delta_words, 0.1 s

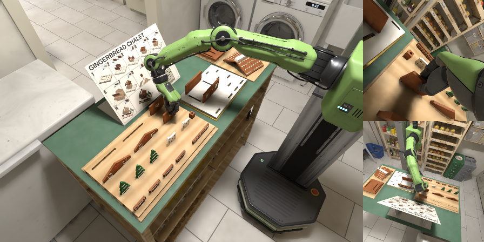R -56 765 667, -16 96 -21, 79 0 -61, 2, tips 15 36 124, 24 54 126, 7 54 125, -10 40 60. Base. Camera 836, -1 78 62, 100 1 0

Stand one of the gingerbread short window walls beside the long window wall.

R up 1 tipaway 0 close 2t502522491i498488494m498492495r500501498 B500500500
